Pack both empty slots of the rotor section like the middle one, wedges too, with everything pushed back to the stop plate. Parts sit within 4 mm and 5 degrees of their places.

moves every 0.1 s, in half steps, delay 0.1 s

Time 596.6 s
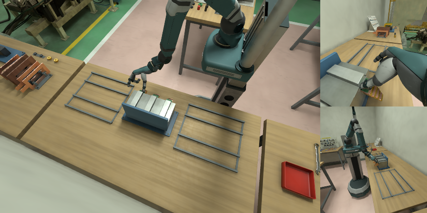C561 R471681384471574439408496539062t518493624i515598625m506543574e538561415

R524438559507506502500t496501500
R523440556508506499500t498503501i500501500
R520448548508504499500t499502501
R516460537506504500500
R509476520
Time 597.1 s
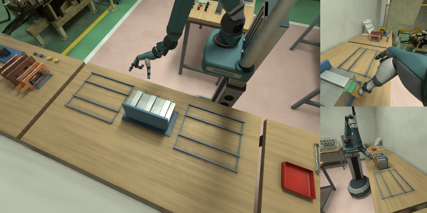C561 R477667398468578445410493543073t516487623i515606624m506543574e552548424

hold
R499500503
hold
hold
hold
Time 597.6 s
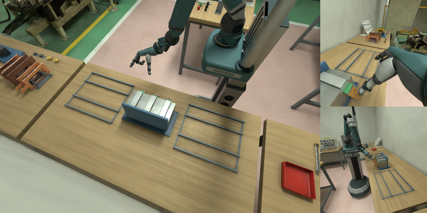C561 R478664401468578447410492543072t515488623i515605624m506543574e555546426

hold
hold
hold
hold
hold
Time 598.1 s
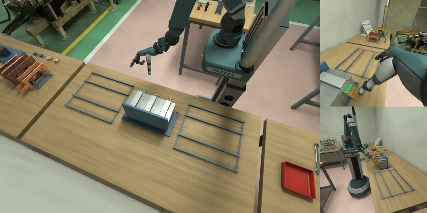C561 R478664401468578447410492543072t515488623i515605624m506543574e555546426

hold
hold
hold
hold
hold
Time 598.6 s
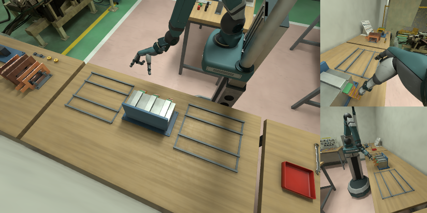C561 R478664401467578447410492543072t515488623i515605624m506543574e555546426

done
